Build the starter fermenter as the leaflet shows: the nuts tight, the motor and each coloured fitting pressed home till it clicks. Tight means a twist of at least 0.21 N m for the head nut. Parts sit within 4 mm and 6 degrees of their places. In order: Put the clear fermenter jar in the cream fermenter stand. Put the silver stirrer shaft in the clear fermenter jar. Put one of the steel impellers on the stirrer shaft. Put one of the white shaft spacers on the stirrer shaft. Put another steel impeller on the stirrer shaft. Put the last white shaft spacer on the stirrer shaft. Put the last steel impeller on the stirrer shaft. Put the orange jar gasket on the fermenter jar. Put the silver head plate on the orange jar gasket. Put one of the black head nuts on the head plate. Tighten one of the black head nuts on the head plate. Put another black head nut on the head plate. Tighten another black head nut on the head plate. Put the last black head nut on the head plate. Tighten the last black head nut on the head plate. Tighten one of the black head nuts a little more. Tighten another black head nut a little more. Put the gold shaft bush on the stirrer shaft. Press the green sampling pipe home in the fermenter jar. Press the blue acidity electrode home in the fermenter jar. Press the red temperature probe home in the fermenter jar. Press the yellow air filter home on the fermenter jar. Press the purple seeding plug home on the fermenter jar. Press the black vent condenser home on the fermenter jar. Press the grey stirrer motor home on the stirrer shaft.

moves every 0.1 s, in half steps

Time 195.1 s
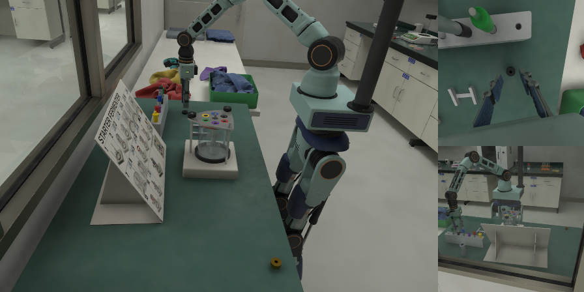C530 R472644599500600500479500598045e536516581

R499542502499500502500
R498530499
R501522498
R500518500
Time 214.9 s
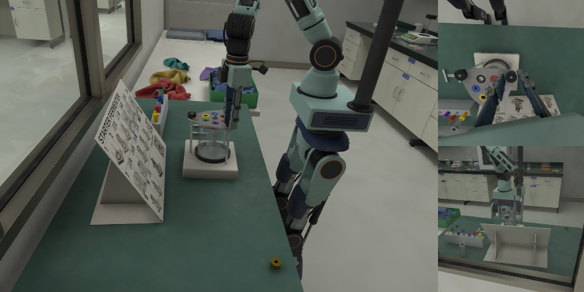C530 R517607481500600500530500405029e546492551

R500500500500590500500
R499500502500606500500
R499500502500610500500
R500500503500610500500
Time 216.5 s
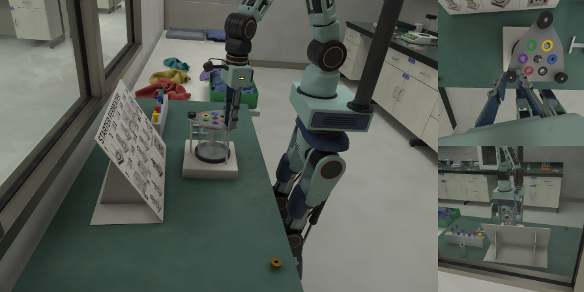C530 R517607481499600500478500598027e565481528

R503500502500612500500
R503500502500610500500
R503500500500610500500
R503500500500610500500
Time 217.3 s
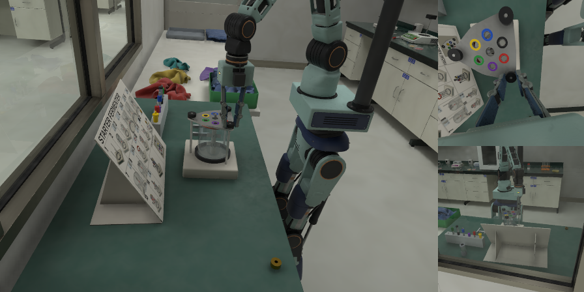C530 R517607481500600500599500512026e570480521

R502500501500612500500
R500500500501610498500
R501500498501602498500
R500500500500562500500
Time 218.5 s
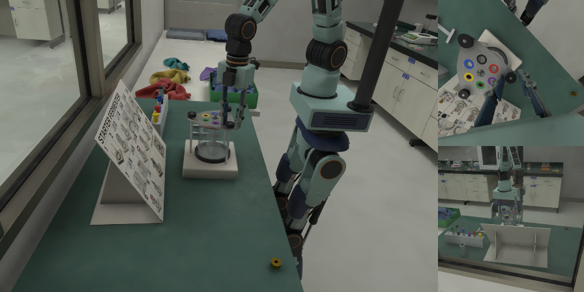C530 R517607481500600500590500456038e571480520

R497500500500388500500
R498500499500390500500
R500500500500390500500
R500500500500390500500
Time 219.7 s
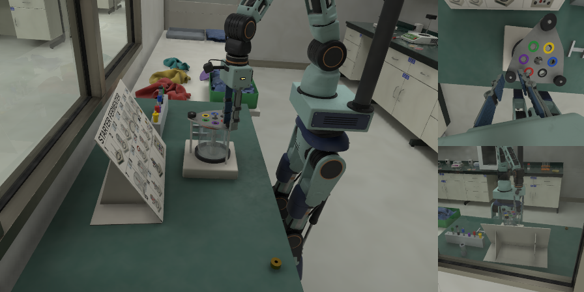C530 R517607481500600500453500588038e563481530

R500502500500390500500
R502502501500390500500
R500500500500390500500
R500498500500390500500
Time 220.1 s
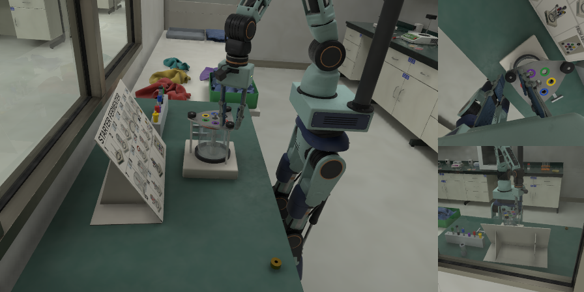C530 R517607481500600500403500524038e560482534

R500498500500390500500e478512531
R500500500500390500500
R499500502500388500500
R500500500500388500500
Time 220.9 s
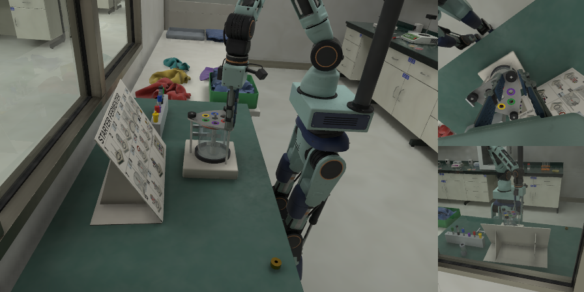C530 R517607481500600500486500401038e550489547

R502500501500398500500
R500498500500436500500
R500500500500478500500
hold
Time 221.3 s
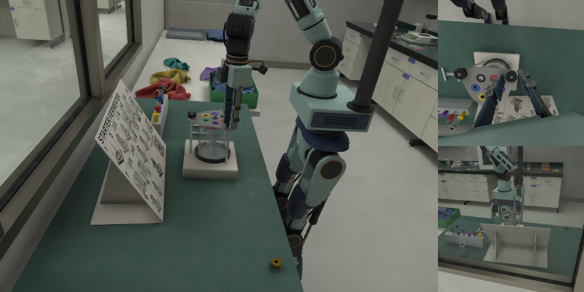C530 R517607481500600500535500406038e545492552

hold
R500500500500506500462
R500500500500516500500
R500500500500552500500
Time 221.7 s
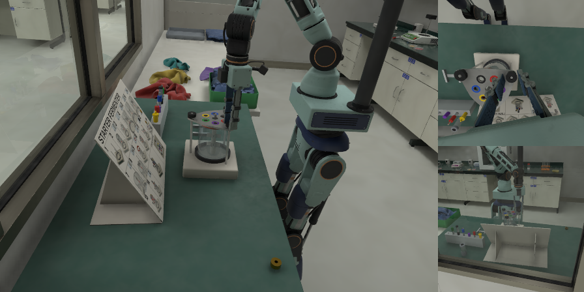C530 R517607481500600500530500405031e546492551

R501500498500590500500
R497500500501608498500
R499500502501610498500e525480469
R499500502502610501500
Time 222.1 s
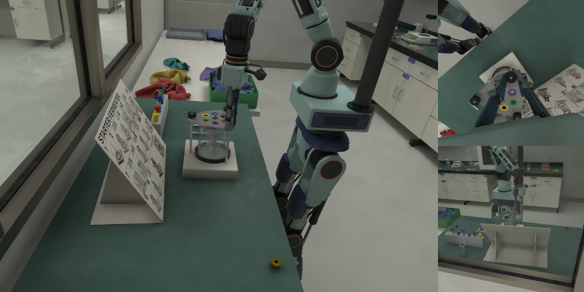C530 R517607481501600500458500409027e551487544

R499500502502612501500
R499500502502608501500
R498500503502608501500
R498500503500608500500
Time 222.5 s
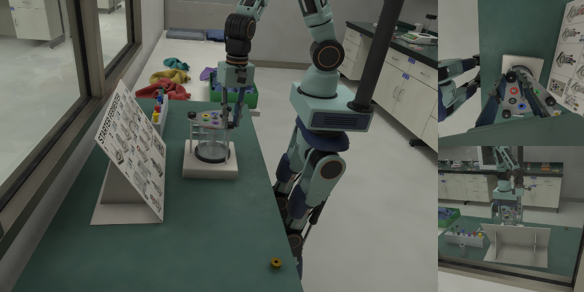C530 R517607481500600499405500470027e557483537

R499500504500610500500
R499500504503610500500
R499500504503610500500
R502500504501612498500
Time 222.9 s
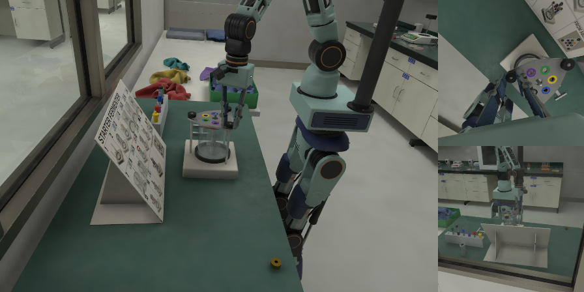C530 R517607481500600499413500550027e562482532

R502502504500610500500
R502502504500610500500
R502502504501610498500
R502502504501610498500
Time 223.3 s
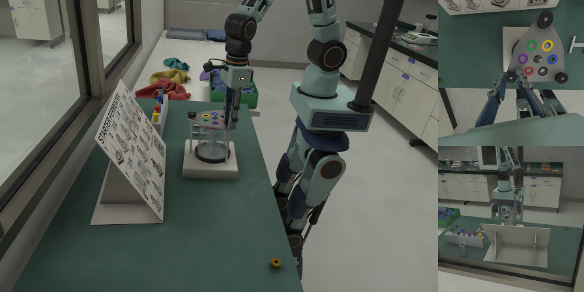C530 R517607481499600500479500598027e565481528

R505502503501610498500e507498490
R503502502500610500500
R503502502500610500500
R503502502500610500500
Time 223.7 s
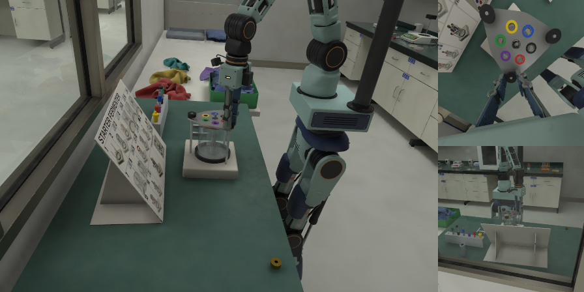C530 R517607481499600500558500581027e567480525

R502502501500612500500
R502502501500610500500
R502502501500610500500
R500502500500610500500
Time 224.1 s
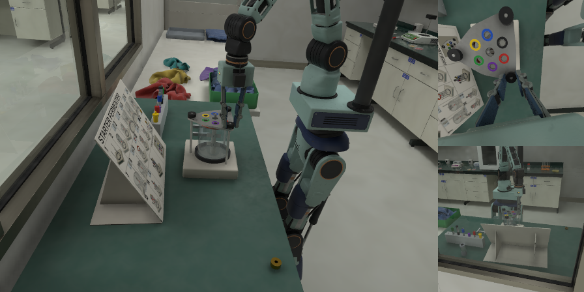C530 R517607481500600500599500512027e569480522

R500502500500610500500
R500502500500608500500
R500502500500602500500
R500502500500564500500
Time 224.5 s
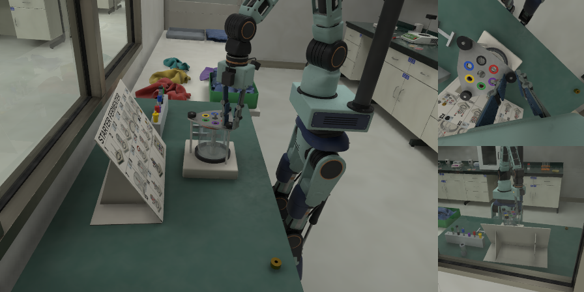C530 R517607481500600500577500436027e572480519

hold
hold
hold
R499502502500500500515
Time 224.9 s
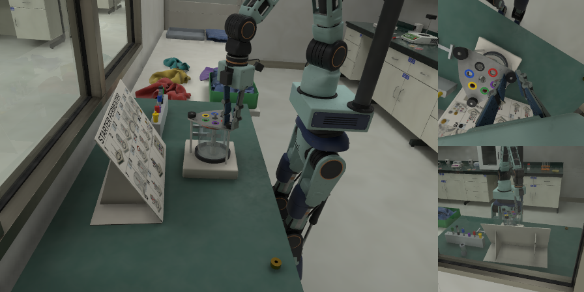C530 R517607481500600500570500428027e572480518

R499502502500492500511
R499500502500452500500
R500498500500412500500
R501498498500392500500
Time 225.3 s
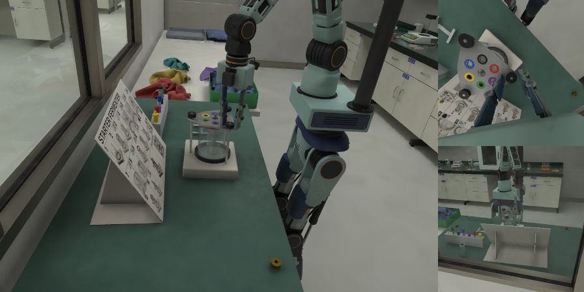C530 R517608481500600501590500456038e571480519

R500500497500390500500
R498500499500392500500
R499500502500392500500
R500500500498390499500e485502521
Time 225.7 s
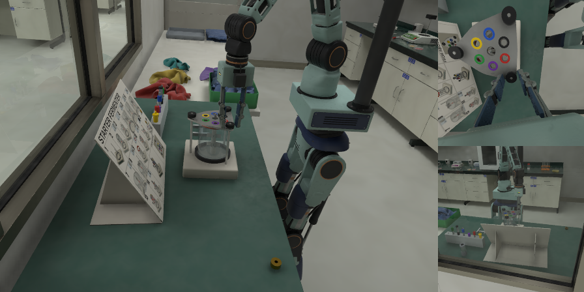C530 R517607481499600500593500536038e569480522

R500500500501390498500
R500500500500392500500
R501500498500390500500
R500500500500390500500
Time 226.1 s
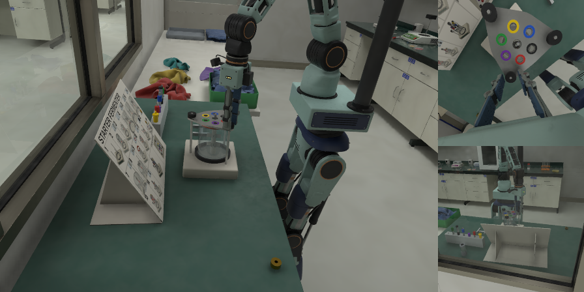C530 R517607481499600500536500593038e567480526

R499500502500390500500
R499500502500390500500
R500500500500390500500
R500502500501392498500
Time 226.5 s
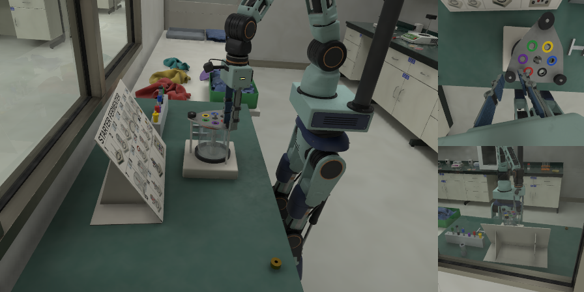C530 R517607481499600500455500590038e564481529

R500502500501392498500
R501500498500390500500e480506525
R501500498500390500500
R500500500500390500500
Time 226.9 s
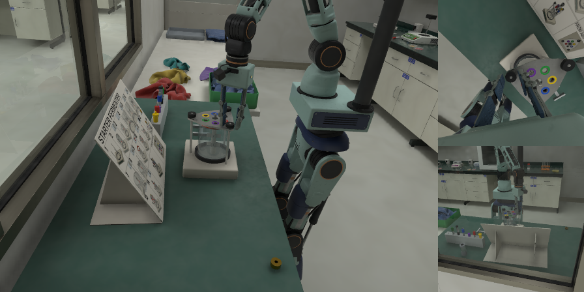C530 R517607481500600500404500529038e560482534

R498500499500390500500
R500500500500392500500
R502500501500392500500
R502500501500392500500
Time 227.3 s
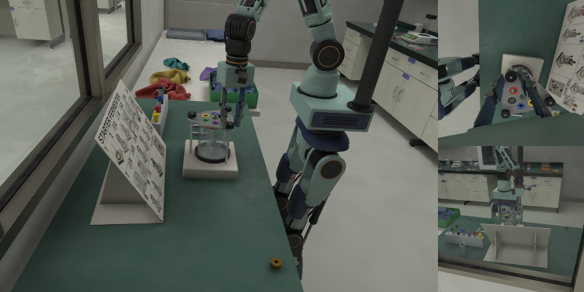C530 R517607481500600500414500449038e556484539

R500500500500390500500
R499500502500390500500e466524537
R499500502500392500500
R500500500500392500500
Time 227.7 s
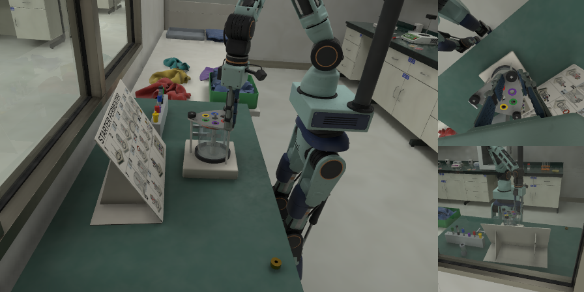C530 R517607481500600500479500402038e550488547

R501502498500396500500
R501502498500430500500
R502500501501464498462
R500500500500490500500
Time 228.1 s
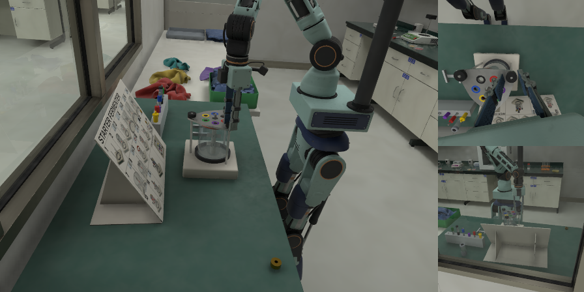C530 R517607481500600500534500406035e545493551

R500502500500512500500
R499502502500552500500
R499502502500590500500
R499502502500608500500
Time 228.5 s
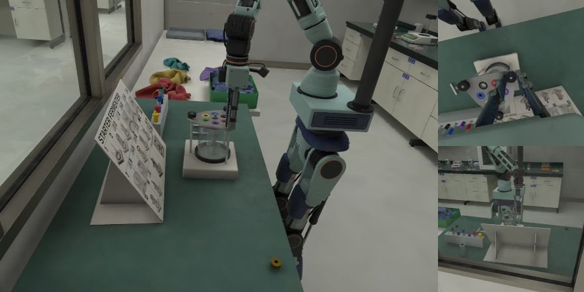C530 R517607481500600500500500400027e548490548

R500502503500612500500
R500502503500610500500
R499502504500610500500
R499502504501612498500
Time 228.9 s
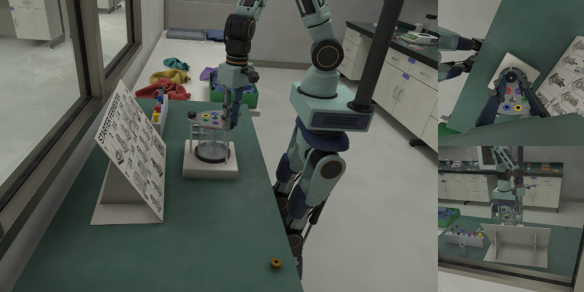C530 R517607481500600499426500432027e555485541

R499502504503612500500
R499502504503610500500
R499502504503612500500
R499502504501612498500
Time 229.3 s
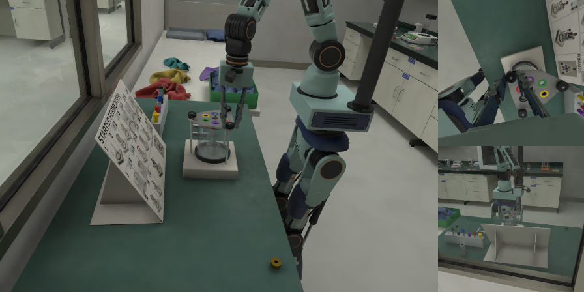C530 R517607481500600499400500509027e560482534

R499500504501610498500
R501500506501612498500
R501500506501612498500
R502500504501610498500e509498487
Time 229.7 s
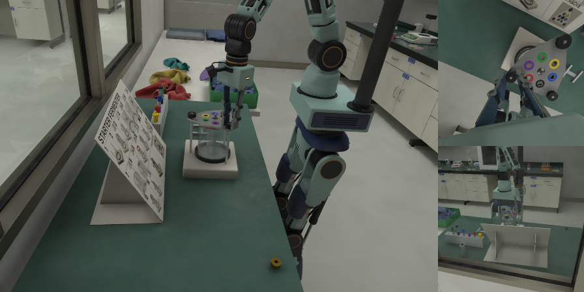C530 R517608481500600499439500579027e564481530

R502500504501610498500
R502500504500610500500
R502500504500612500500
R502500504501614498500
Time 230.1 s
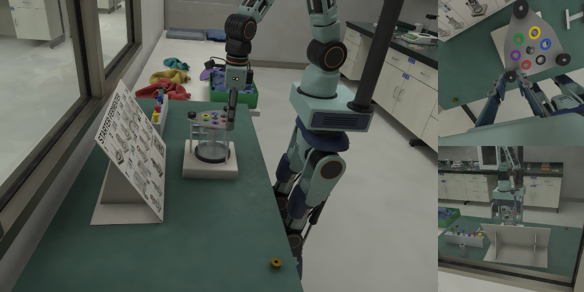C530 R517608481499600500515500599027e566480526

R499502504501614498500
R499502504500612500500
R499500504502612501500
R500500503503614500500
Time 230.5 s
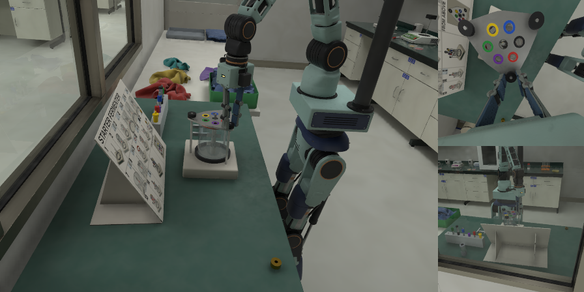C530 R517608481500600500583501555027e568480523

R500500503501612498500
R502500501500612500500
R500500500499606502500
R500500500500566500500
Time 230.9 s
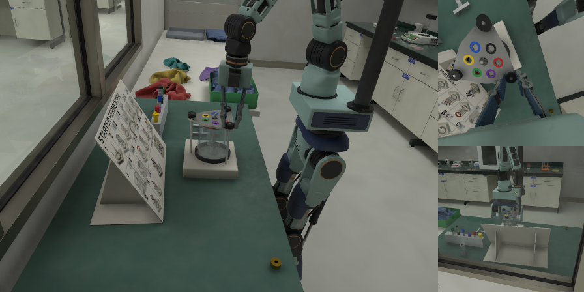C530 R517608481500600500598500478027e570480520

hold
hold
hold
R500500500500502503515
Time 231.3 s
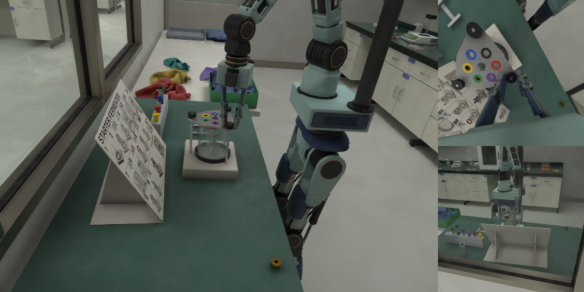C530 R517608481501600500595500468027e570480520

R500500500500502503511
hold
hold
hold
hold
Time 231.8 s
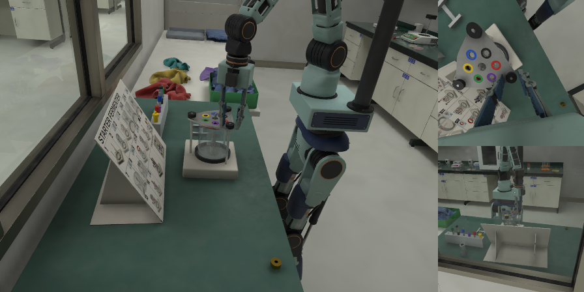C530 R517608481499600500595501467038e571480520

R500478497
R500456497500498497500
R499452504498488499500
R498462513500476500500
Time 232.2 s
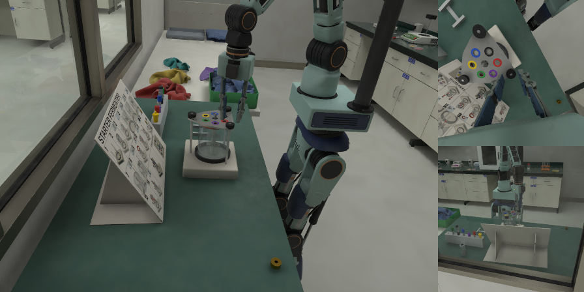C530 R517600481500600500596500471038e574478522

R498472520500470500500
R497480528500466500500
R498488530501464498500
R498494530501464498500
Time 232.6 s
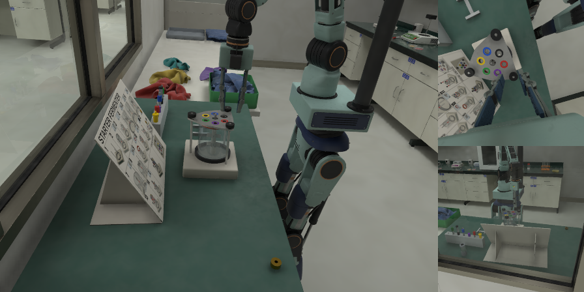C530 R516596487500600500600500496038e578477526

R498498530500464500500
R500498532500464500500
R500496534502464501500
R498496533502464501500
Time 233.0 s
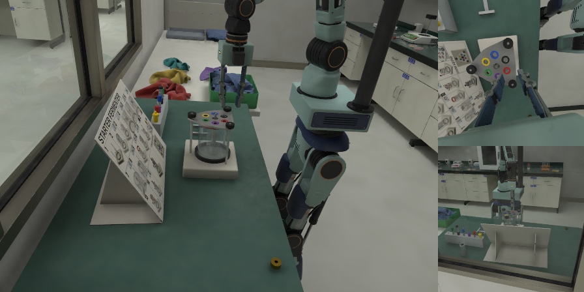C530 R516595494500600500597500523038e580476529

R500498534500466500500
R500500534500466500500
R497500535500464500500
R496502534501464498500
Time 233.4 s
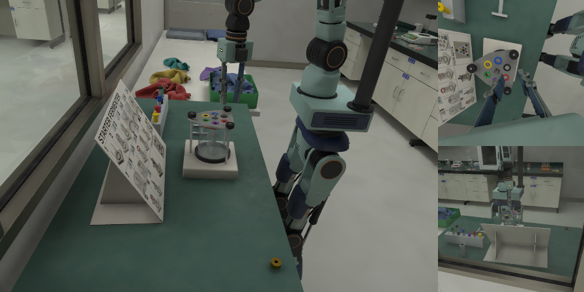C530 R516595501500600500588500548038e582475532

R497504532503464500500
R500508532502464501500
R501510530500466500500
R500514532500466500500
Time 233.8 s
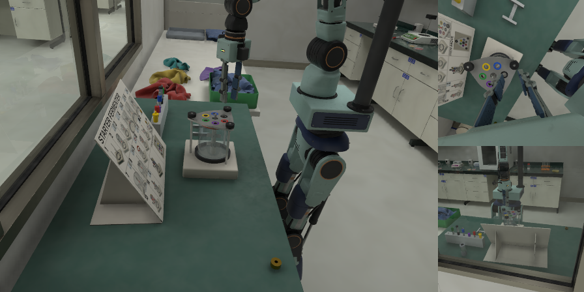C530 R516596508500600500572500570038e582475533

R497520528500468500500
R499524522500472500500
R501532516500482500500
R501540508
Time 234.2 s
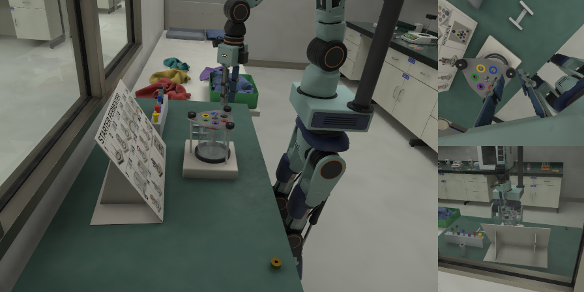C530 R516602513500600500556500583038e580475533

R502534501
R503524500
R501512498
hold
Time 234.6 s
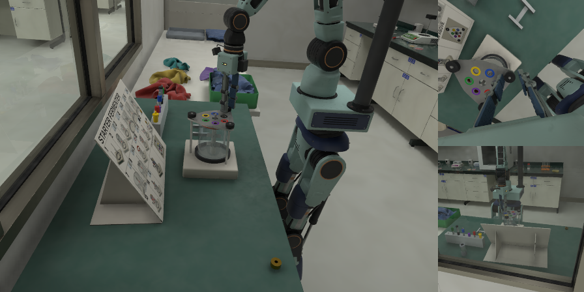C530 R516608513500600500556500583038e576476532

hold
hold
R500498500500466500500
R500498500500430500500
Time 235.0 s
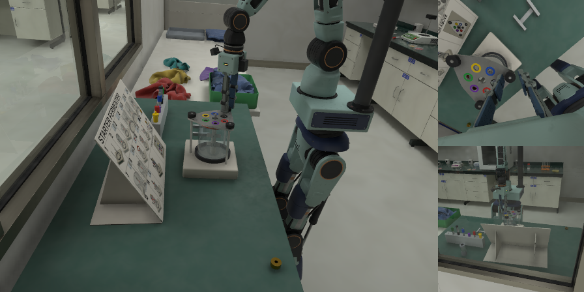C530 R516607513500600500541500591038e576476533

R500500500500418500500
R500500500500422500500
R498500499500444500500
R498500499500470500462
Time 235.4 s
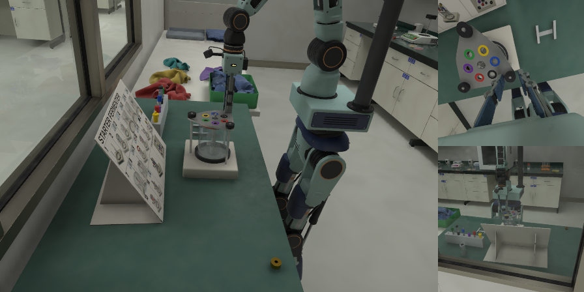C530 R516607513500600500493500600038e576476534

R500500497500492500500
R498500499500510500500
R500500500500550500500
R499500502500588500500
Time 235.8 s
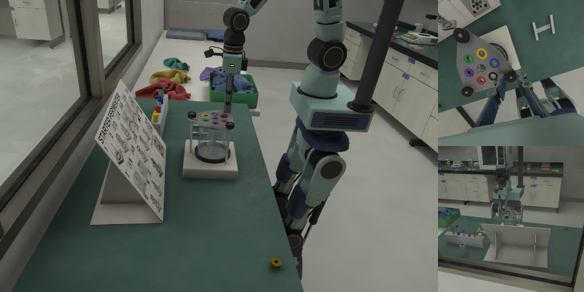C530 R516607513500600500515500599026e576476533

R499500502500606500500
R499500502500610500500
R500500500500610500500
R500500500500608500500
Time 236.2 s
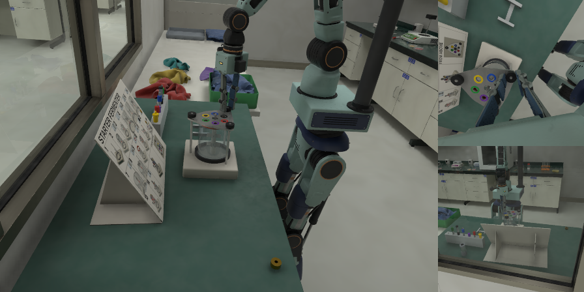C530 R516607513500600500582501558027e576476532

R498498499500608500500
R498498499501608498500
R498500499500608500500
R498500499502608501500
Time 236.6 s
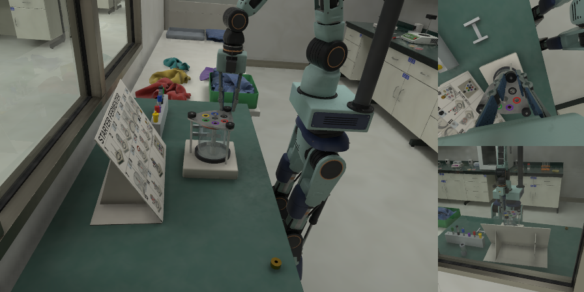C530 R516607513500600500598500482028e576476530

R498500499502608501500
R498500499500602500500
R498500499500566500500
hold
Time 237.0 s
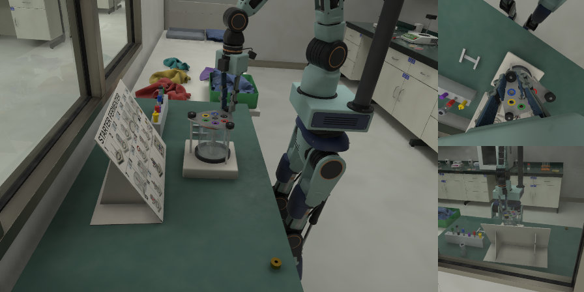C530 R516607513501600500572500431027e577477529

hold
hold
R499500502499500502514
R499500502499500502511
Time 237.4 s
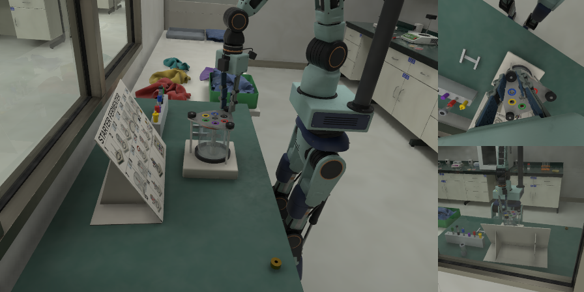C530 R515607513500600500572500431033e577476529

hold
hold
hold
hold
R500478497
